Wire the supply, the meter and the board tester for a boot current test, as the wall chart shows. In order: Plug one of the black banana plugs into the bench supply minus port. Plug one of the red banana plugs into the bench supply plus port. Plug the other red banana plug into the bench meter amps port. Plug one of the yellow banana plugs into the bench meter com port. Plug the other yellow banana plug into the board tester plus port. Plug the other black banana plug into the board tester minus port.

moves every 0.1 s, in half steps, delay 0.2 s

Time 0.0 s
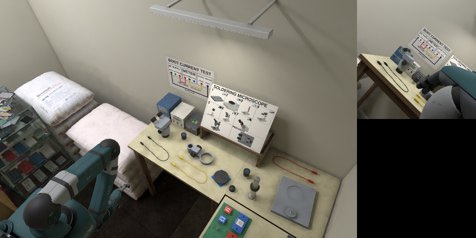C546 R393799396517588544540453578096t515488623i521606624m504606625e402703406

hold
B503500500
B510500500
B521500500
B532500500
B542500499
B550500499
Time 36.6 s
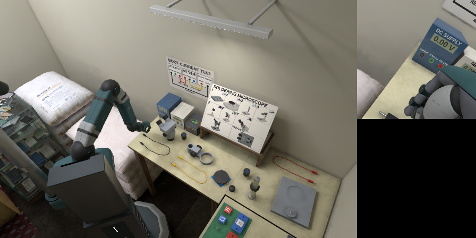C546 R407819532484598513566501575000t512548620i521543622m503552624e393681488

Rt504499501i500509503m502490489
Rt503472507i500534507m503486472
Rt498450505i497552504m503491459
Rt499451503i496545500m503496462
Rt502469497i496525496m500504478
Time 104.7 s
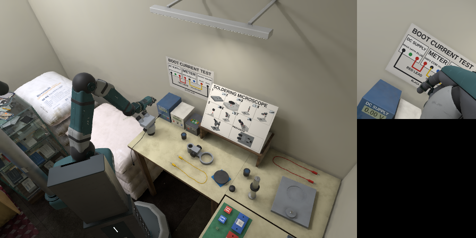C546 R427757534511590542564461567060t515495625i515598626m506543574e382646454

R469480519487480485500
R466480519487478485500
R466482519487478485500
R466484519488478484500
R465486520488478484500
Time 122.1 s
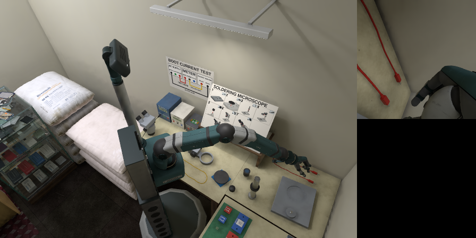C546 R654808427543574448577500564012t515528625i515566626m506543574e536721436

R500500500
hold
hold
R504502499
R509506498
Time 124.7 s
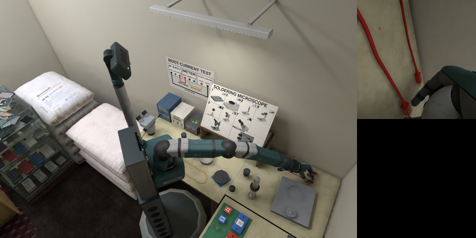C546 R666828426545572447576500565012t515528625i515566626m506543574e541753435

R500508503
R500506503
R501504502
R500504500
R500506500
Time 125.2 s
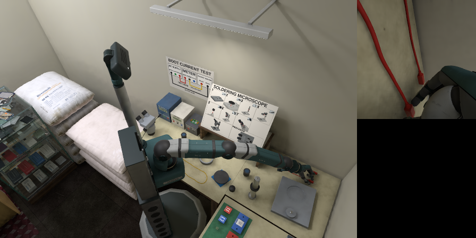C546 R666830426545572447576500565012t515528625i515566626m506543574e541755436

hold
Rt501499500
hold
hold
Rt502499500
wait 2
Rt501505500i500494500
hold
Ri501493500
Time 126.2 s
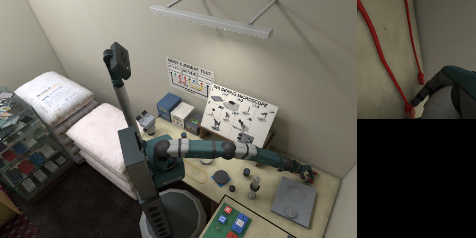C546 R667830426545572447576500565012t514527624i515566625m506543574e541756436

Rt501505500i501492499
Ri501492499
Rt500504500i501492499
Ri500496500
Rt501504499i501494498m500500499
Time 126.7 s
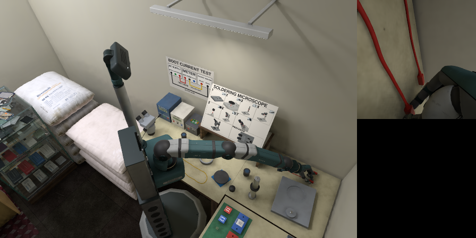C546 R667830426546572447576499565003t515533625i516559626m506543574e541756436

Rt501508497i502491496m500500497
Rt501510496i502488495
Rm500500497
Ri502488496m500500497
R499504498m500500497
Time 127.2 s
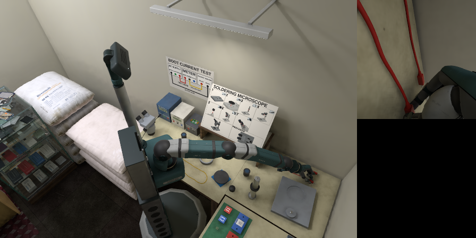C546 R667830426546572447576499565000t515535624i516558626m506543572e541756436

Rm500500497
hold
Rm500500497
hold
R500500500500500500500m500500497
R499498498
R497496500t501508498i502490497m500501497
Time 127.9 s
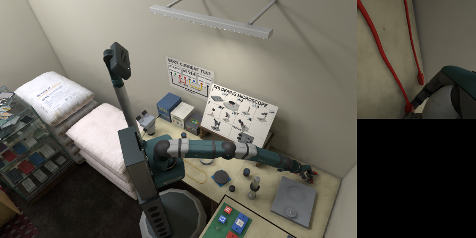C546 R667830426545572447576499565000t515535624i516558626m506544567e541756436

R497490500t500505499i501494498m500501498
R498484501t500504500i501495499m500501500
R497480500t500504499m500500502
R496480501m500499503
R496478501
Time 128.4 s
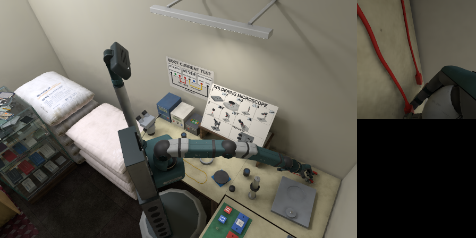C546 R666829426546572447576499565002t515534624i516557626m507545563e541753436

R496480501
R496478501
R493482504
R493480504
R493484504500500503500
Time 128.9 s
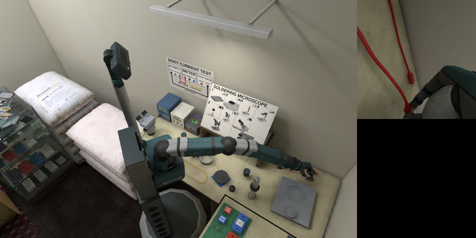C546 R665823427546572448576499565001t515534624i516557626m507544566e541746436

R491484502
R491490502
R496490501
R498496501500500500500
R500498500
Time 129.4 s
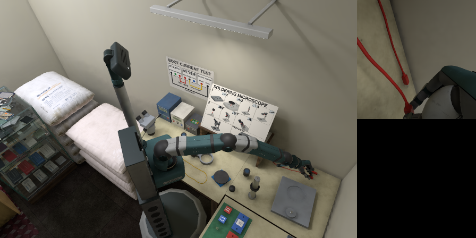C546 R663818428545572448576500565001t515534624i516557626m507544566e540739436

hold
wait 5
R498496501499500498500t502508498i501491497
R495490504499498498500t502509497i501490496m500501499
R491484505497498497500t501510497i501490496m500501498
R490480504497498497500m500501498
